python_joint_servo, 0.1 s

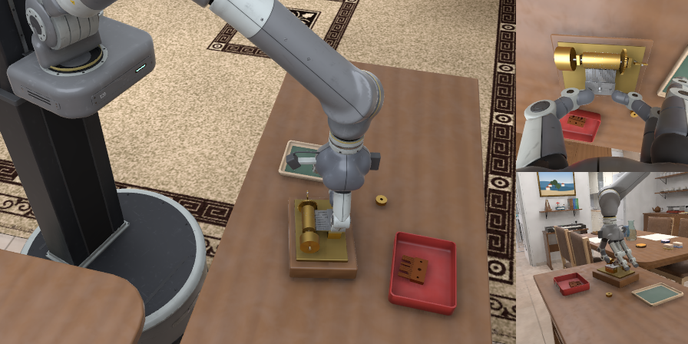R joints 11 48 20 80 -36 64 -124, 722 17 89, 0 0 -100, -51 86 0, 28, tips 0 -25 161, 30 118 163, 0 26 165, -30 123 158. Torso joints 729. Camera 977 -684 898, -38 61 -69, 85 53 0
arm.servo_j([0.198, 0.843, 0.353, 1.389, -0.629, 1.117, -2.172])
arm.gripper.move(0.028)
arm.move_thumb(0.000, -0.025, 0.161)
arm.move_index(0.030, 0.118, 0.163)
arm.move_middle(0.000, 0.026, 0.165)
arm.move_ring(-0.030, 0.123, 0.158)
torso.move(0.729)

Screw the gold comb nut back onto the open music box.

arm.servo_j([0.189, 0.827, 0.356, 1.376, -0.631, 1.151, -2.180])
arm.gripper.move(0.020)
arm.move_thumb(0.000, -0.022, 0.158)
arm.move_index(0.030, 0.123, 0.159)
arm.move_middle(0.000, 0.020, 0.160)
arm.move_ring(-0.030, 0.125, 0.157)
